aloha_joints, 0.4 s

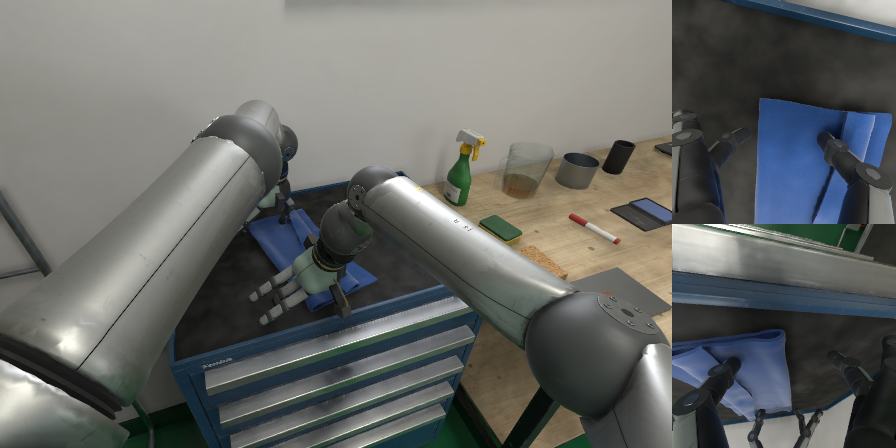R joints 81 -21 -80 46 -68 -11 4, 550 300 990, 12 41 -90, -85 51 12, 100, tips 0 -60 145, 23 102 129, 0 58 146, -23 103 129. L joints 99 5 129 41 50 44 -5, 703 498 989, 2 29 -96, 84 -52 -14, 76, tips 0 48 145, 23 -98 133, 0 -46 147, -23 -100 131. Torso joints 791. Camera 135 40 1532, 72 34 -61, 43 -90 0
[1.727, 0.092, 2.243, 0.712, 0.877, 0.762, -0.081, 0.61, 0.000, 0.048, 0.145, 0.023, -0.098, 0.133, 0.000, -0.046, 0.147, -0.023, -0.100, 0.131, 1.413, -0.373, -1.401, 0.801, -1.181, -0.192, 0.062, 0.79, 0.000, -0.060, 0.145, 0.023, 0.102, 0.129, 0.000, 0.058, 0.146, -0.023, 0.103, 0.129, 0.791]

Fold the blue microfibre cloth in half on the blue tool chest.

[1.712, 0.119, 2.291, 0.636, 0.862, 0.825, -0.068, 0.61, 0.000, 0.049, 0.145, 0.023, -0.102, 0.129, 0.000, -0.046, 0.147, -0.023, -0.104, 0.128, 1.418, -0.369, -1.403, 0.775, -1.178, -0.173, 0.037, 0.79, 0.000, -0.059, 0.145, 0.023, 0.102, 0.129, 0.000, 0.058, 0.146, -0.023, 0.103, 0.129, 0.791]
